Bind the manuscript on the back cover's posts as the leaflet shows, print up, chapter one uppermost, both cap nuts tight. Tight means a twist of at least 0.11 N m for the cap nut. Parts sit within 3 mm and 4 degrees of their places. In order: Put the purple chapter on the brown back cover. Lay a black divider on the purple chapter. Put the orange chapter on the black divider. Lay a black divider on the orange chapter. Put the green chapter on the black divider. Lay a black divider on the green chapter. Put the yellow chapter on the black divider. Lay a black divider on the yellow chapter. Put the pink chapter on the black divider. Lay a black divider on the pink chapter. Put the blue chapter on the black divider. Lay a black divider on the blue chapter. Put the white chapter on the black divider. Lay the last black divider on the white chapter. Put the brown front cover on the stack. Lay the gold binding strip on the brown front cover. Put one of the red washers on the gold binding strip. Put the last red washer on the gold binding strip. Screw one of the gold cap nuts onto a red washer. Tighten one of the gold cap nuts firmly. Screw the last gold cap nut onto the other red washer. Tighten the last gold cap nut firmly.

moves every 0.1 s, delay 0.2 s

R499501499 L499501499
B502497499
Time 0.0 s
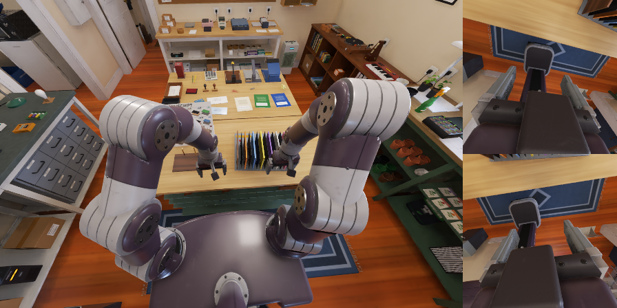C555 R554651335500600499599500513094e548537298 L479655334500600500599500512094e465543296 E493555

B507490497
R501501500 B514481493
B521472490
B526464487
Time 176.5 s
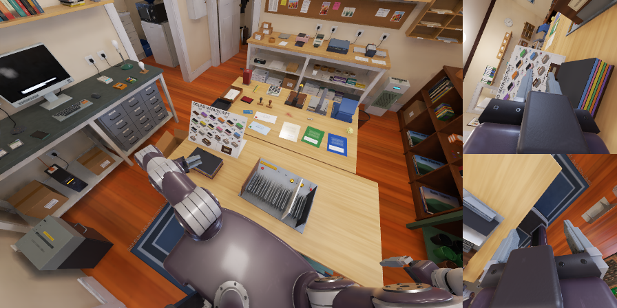C553 R631652242500600500540500408094e592539237 L456686385587505549508596475030e423620340 E533554

L549490535481486497500
L554495529478484498500
L557502518475483500500
L558507509473482501500
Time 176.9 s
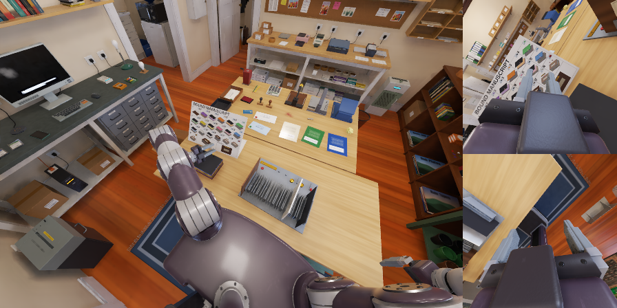C554 R631652242500600500540500408094e591539237 L476678401578513561521587455030e439606352 E533554

L556510498473480503500
L555510488474479505500
L551506481477479506500
L547501477480479505500
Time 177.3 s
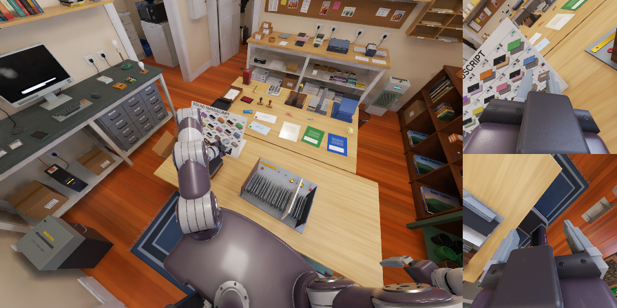C554 R631652242500600500540499408094e591539237 L500680406559539570537565433030e467591359 E533554

L547495473484479502500
L548491470487479500500
L548489467489480497500
L548488464490482495500
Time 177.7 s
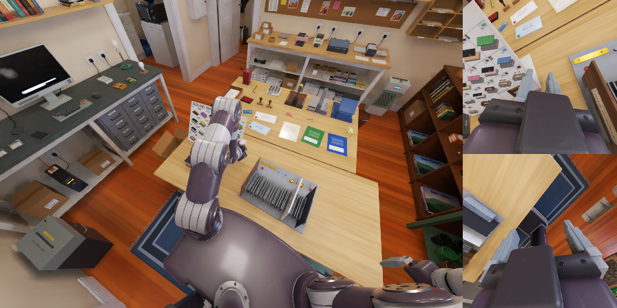C554 R631652242500600500540500408094e591539237 L522681398534563570556546431030e501577351 E533554

L546490460491485493500
L544492456491486492500
L540494452490487492500
L537496449489489491500
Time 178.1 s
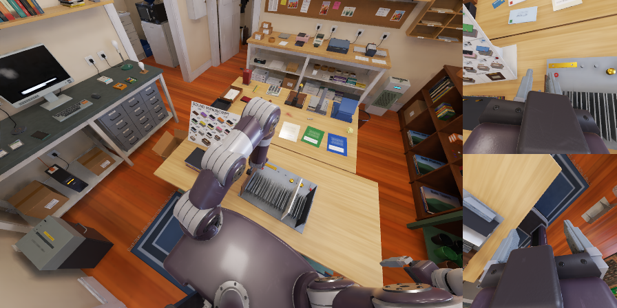C553 R631652242500600500540500408094e590539237 L543676382520572567576531443030e523568333 E533554

L534497447490491491500
L531499444490492493500
L528499442490495494500
L526498441491499494500
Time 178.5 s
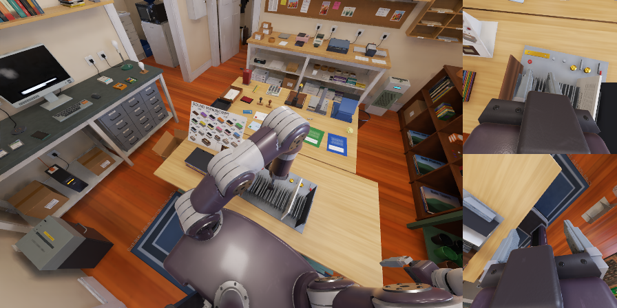C553 R631652242500600500540500408094e590539237 L560673360519579559588513455030e533563316 E533554

L523499440492504496500
L519501441494507498500
L513503449496508499500
L508506460497508501500
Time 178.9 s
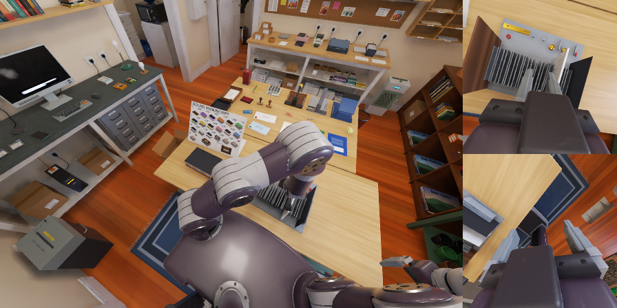C553 R631652242500600500540500408094e590539237 L570672338522583550590502457030e537559299 E533554

L502508477498506502500
L499508490499504501500
L498505497
hold
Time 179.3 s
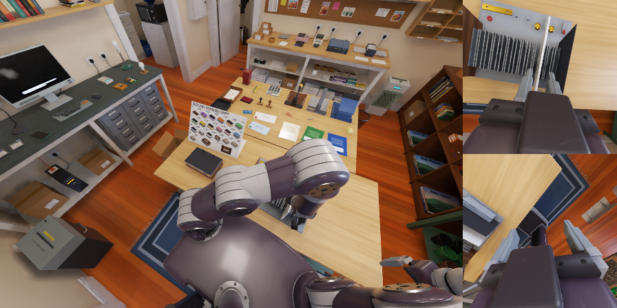C553 R631652243500600500540500408094e590539238 L576674317527586543585500447030e539560290 E533554

hold
hold
hold
hold
L497501500
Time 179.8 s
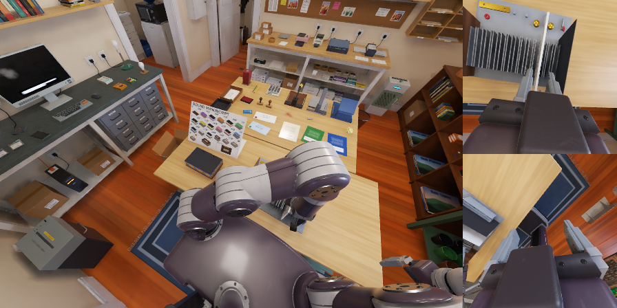C553 R631652242500600500540500408094e590539237 L576675316527586542584500446030e540560289 E533554

hold
hold
hold
L509518515500500500487
L518535529
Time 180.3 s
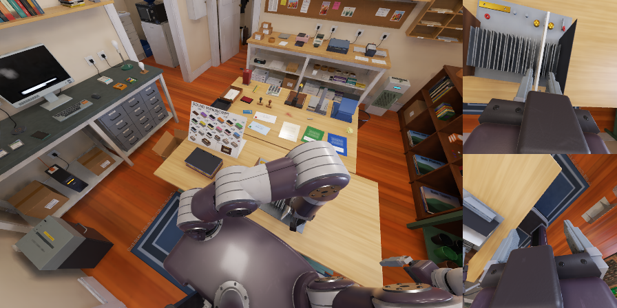C553 R631652242500600500540500408094e590539237 L576675316527586542584500446030e539560289 E533554

L519539532
L516534527
L509522517
L502510506500500499483
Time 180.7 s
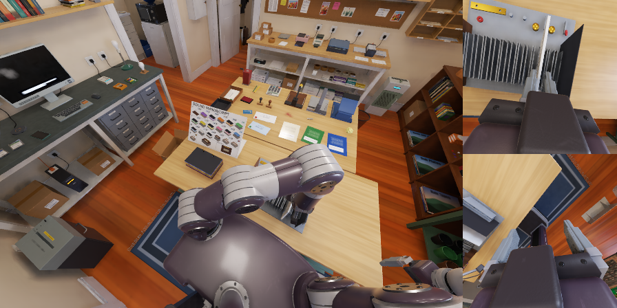C553 R631652242500600500540500408094e590539237 L582686326527587542584500446017e546572296 E533554

L499503500
hold
hold
hold
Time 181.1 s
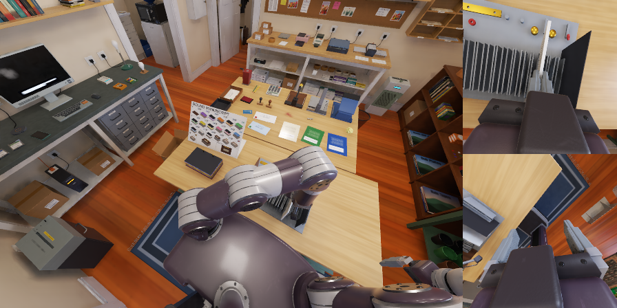C553 R631652242500600500540500408094e590539237 L584692330527587542584500446005e548578300 E533554

hold
hold
L499489500
L499474501
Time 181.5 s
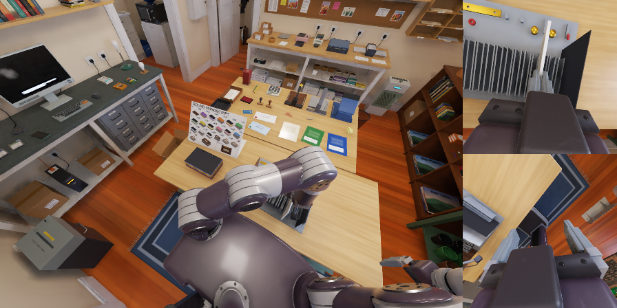C553 R631652242500600500540500408094e590539237 L585692330527587542584500446005e548578300 E533554

L499460508501499499500
L498453518503498498500
L492465537507499499500
L487482555511502501500
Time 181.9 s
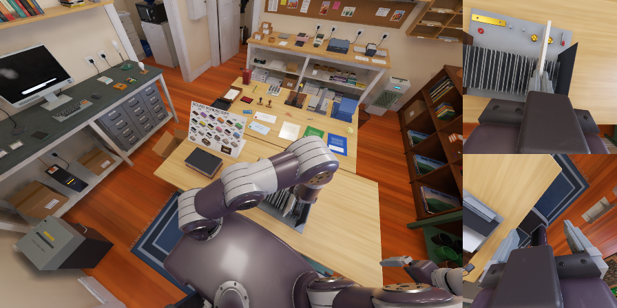C553 R631652242500600500540500408094e590539237 L585679333528586543584499446005e544569300 E533554

L486490564516508504500
L487489565521514506500
L488487564525520507500
L488485561527525508500
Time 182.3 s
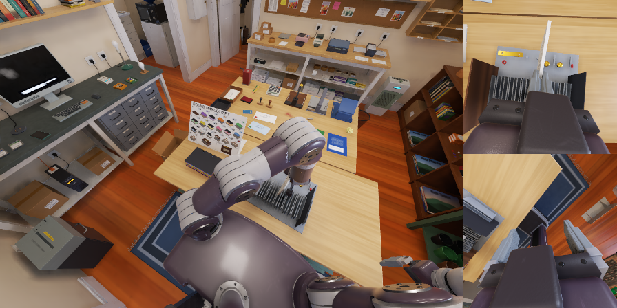C553 R631652242500600500540500408094e590539237 L580670356529578556579513441005e538564309 E533554

L489486552527528509500
L490488543526530508500
L491492529524532506500
L491495516522533503500
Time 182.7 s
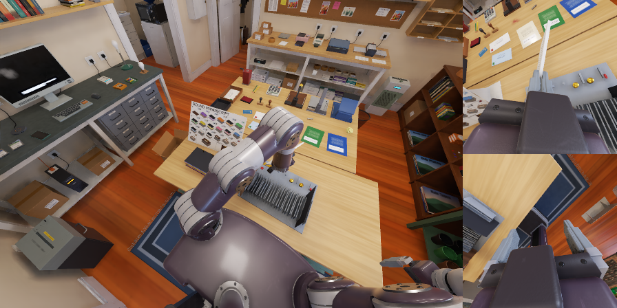C553 R631652242500600500540500408094e590539237 L576665379543560568554544428005e532568323 E533554

L491497501519534500500
L489497487517534497500
L485496475515534493500
L481494467512534490500
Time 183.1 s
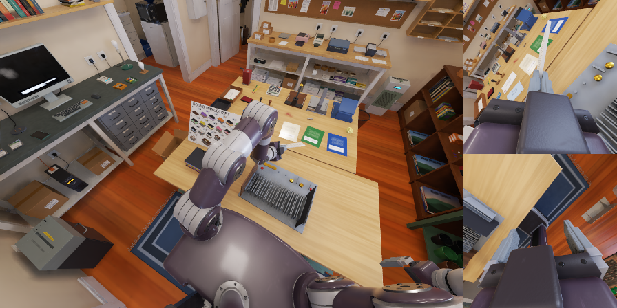C554 R631652242500600500540500408094e591539237 L573662386575540553510572431005e521573338 E533554

L475491460510534487500
L468488455509533484500
L460485454507532481500
L452483456505530480500
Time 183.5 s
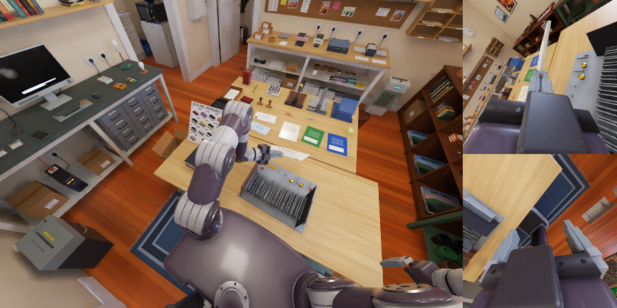C554 R631652242500600500540500408094e591539237 L564659370597520513491584446005e506580350 E533554

L445486466504524481500
L442493480504517483500
L444505503504505488500
L450516525505493494500
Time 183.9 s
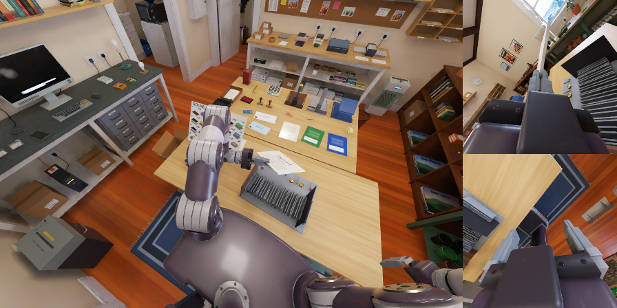C554 R631652242500600500540500408094e591539237 L546653355597496478493589456005e488589357 E533554

L453522535506487498500e456519504
L453524538506485500500e457518502
L453525536506485501500
L452525533507485501500
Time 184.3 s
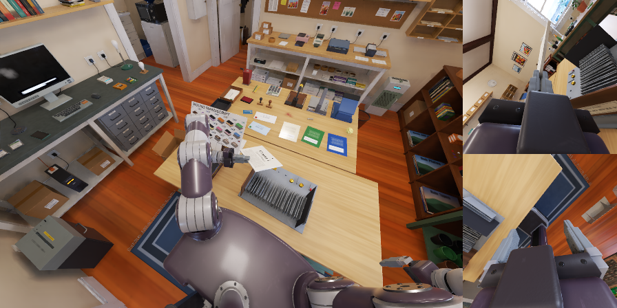C554 R631652242500600500540500408094e591539237 L521660364598488484505593464005e469600360 E533554

L449525530508484502500
L447525527508484503500
L446525523508485503500
L445526520508485504500
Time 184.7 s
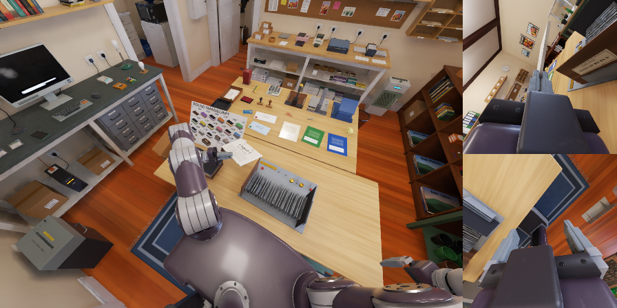C554 R631652242500600500540500408094e591539237 L499670378600491505510596476005e451611357 E533554

L443526515508485504500
L443526510508485504500
L442527505507484505500
L443526501506485505500
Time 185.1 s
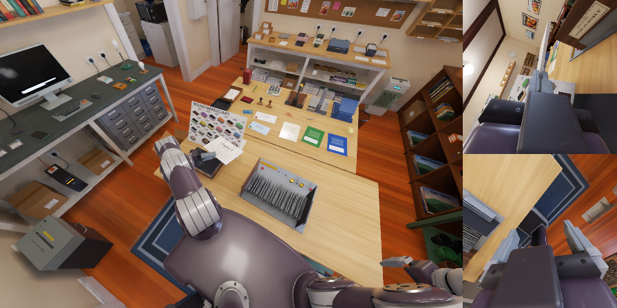C554 R631652242500600500540500408094e591539237 L474681386597495525508599489005e436622349 E533554

L452523497505487505500
L464518495504489504500
L477512495503493502500
L488506497502496501500
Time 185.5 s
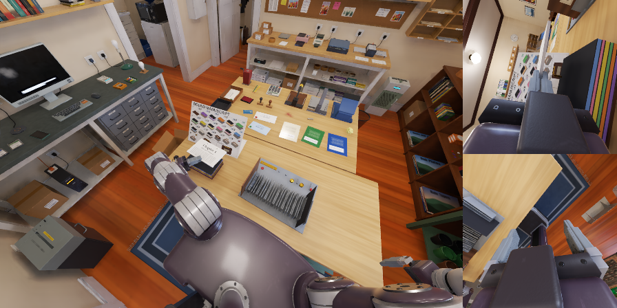C554 R631652242500600500540500408094e592539237 L452692386590500544501600498005e426634338 E533554

L495503499
hold
hold
hold
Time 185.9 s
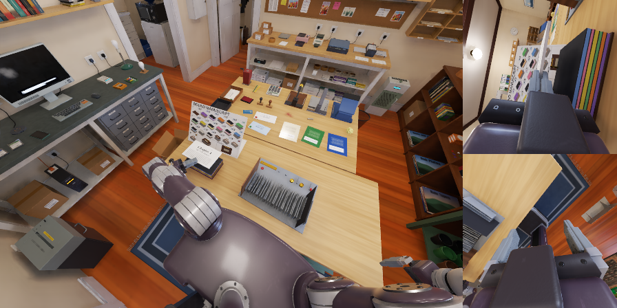C554 R631652242500600500540500408094e592539237 L447694385587500549500600500005e423637333 E533554

hold
hold
hold
L501500499
L502500499
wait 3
L500512498
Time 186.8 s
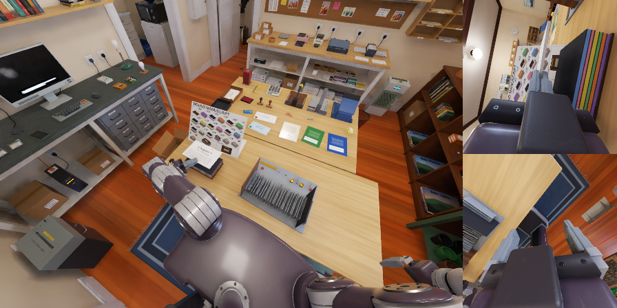C554 R631652242500600500540500408094e592539237 L447694385587500549500600500005e423637333 E533554

L501522497501499500500
L501521498
L500517499
L500514500
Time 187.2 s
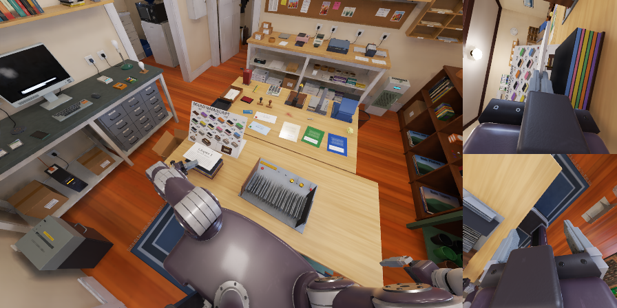C554 R631652242500600500540500408094e592539237 L447700384587500549500600500005e425643332 E533554

L500511500
L500506500
L500503500
hold
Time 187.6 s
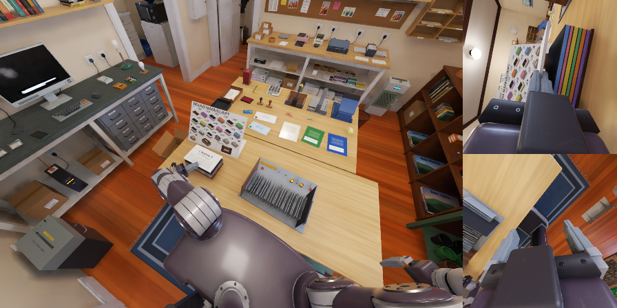C554 R631652242500600500540500408094e591539237 L447705384587500549500600500005e428651329 E533554

hold
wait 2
L500502500496500502500
L500502500493500504500
L500501500493500504500
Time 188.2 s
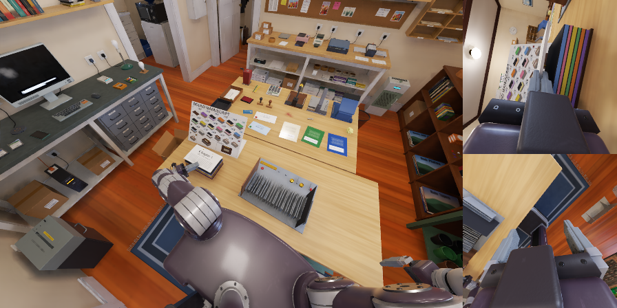C554 R631652242500600500540500408094e592539237 L447705384587500550500600500005e428652328 E533554

L500501500495500503515
L500501500498500502510
hold
hold
